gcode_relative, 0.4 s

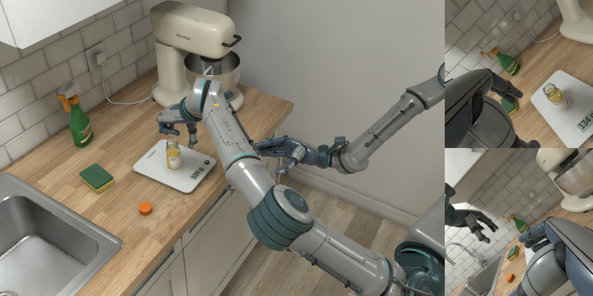R 521 95 177, 22 97 -9, 97 -21 8, 87, tips 15 -4 122, 21 99 121, 4 99 123, -12 99 119, -28 97 101. L 706 246 222, 7 1 -100, -99 -14 -7, 68, tips 15 -6 122, 24 -89 123, 6 -89 123, -9 -31 79, -18 -32 70. Camera -21 738 945, 56 -50 -66, -66 -75 0

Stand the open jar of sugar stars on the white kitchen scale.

M2
